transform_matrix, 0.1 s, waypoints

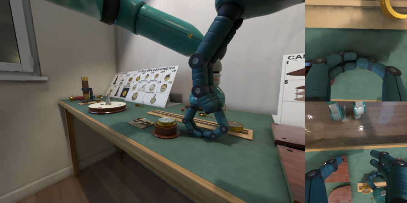R 319 26 133, 0 0 -100, 15 99 0, 63, tips 0 -40 145, 12 39 146, -12 39 147. L 501 99 -1, 0 0 -100, -19 -98 0, 0, tips 0 9 129, 12 -7 130, -12 -6 131. Base. Camera 169 51 153, 82 54 -17, 55 -83 0
right matrix: -0.988 0.154 -0.001 0.319 0.154 0.988 0.001 0.026 0.001 0.001 -1.000 0.133; gripper: 0.063; thumb: 0.000 -0.040 0.145; index: 0.012 0.039 0.146; middle: -0.012 0.039 0.147
left matrix: 0.982 -0.187 -0.002 0.501 -0.187 -0.982 0.004 0.099 -0.002 -0.003 -1.000 -0.001; gripper: 0.000; thumb: 0.000 0.009 0.129; index: 0.012 -0.007 0.130; middle: -0.012 -0.006 0.131
base: 0.000 0.000 0.000

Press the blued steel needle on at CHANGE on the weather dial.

right thumb: 0.000 -0.041 0.145; index: 0.012 0.040 0.146; middle: -0.012 0.040 0.147
left matrix: 0.984 -0.176 0.001 0.501 -0.176 -0.984 0.004 0.098 0.000 -0.004 -1.000 -0.001; gripper: 0.001; thumb: 0.000 0.007 0.128; index: 0.012 -0.005 0.129; middle: -0.012 -0.004 0.129
base: -0.001 0.000 0.000
